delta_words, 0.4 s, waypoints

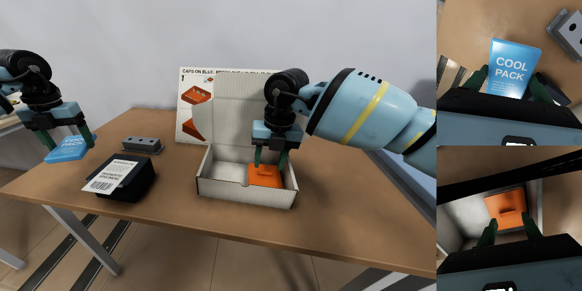R 141 302 344, 0 100 0, 99 0 -17, 52. L -426 271 388, 0 100 0, 97 0 23, 84. Base. Head 10 35. Camera 1178, 0 57 82, 100 0 0

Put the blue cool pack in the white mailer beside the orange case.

R right 40 up 45 near 12 tipnear 5 cw 14 tipleft 7 close 6 L right 36 near 2 tipaway 0 close 10 B501500500 E500500
